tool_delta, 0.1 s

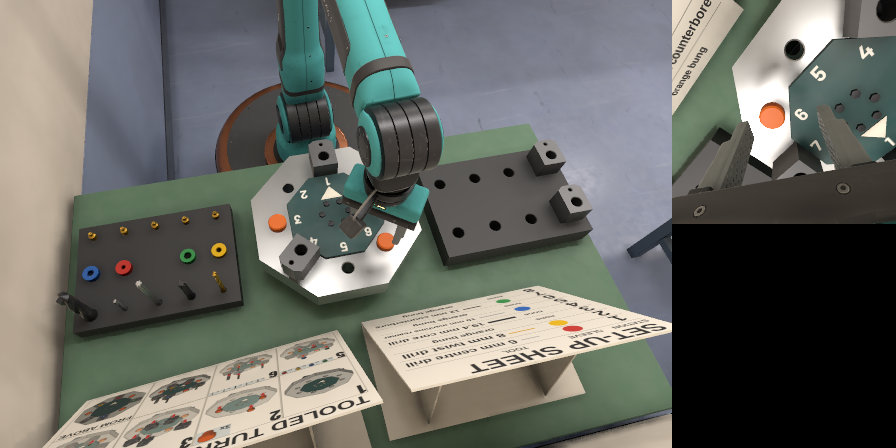R 82 628 328, -1 100 0, -92 -1 39, 60. Camera 777, 2 88 47, 100 -3 0

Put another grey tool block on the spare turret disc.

R457444505501499486500
